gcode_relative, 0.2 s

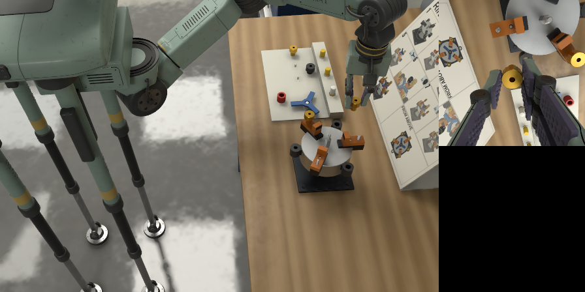R 742 -122 211, 0 0 -100, -98 22 0, 23. Base. Camera 409 -854 1009, 1 61 -79, 100 -6 -4

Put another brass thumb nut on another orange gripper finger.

G91 G1 X6.8 Y-32.9 Z-14.2 A0.3 B0.3 C11.8 S13.5
